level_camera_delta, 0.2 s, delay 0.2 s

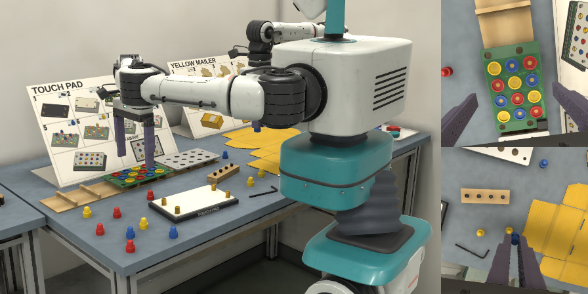R 109 378 1412, 0 100 0, 63 0 77, 12. L -240 463 1352, 0 100 0, -69 0 72, 126. Base. Camera 1354, 0 30 95, 100 0 0

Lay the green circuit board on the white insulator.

R500500500500500500488 L502510503500499501500 B500500500
